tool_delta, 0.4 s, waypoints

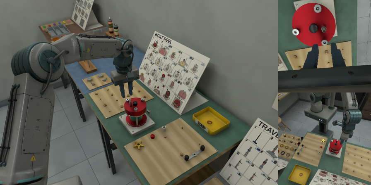R -85 576 749, 0 100 0, -90 0 -43, 25. Camera 731, -3 61 79, 100 5 0

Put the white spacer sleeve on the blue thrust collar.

R527481475500500495500
